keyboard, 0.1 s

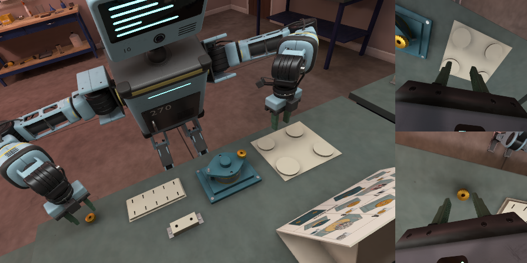R -494 628 347, 0 100 0, 67 0 74, 50. L 206 524 572, 0 100 0, 85 0 52, 44. Base. Camera 676, -11 67 74, 99 16 0

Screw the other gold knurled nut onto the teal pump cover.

R> d1 f2 w1
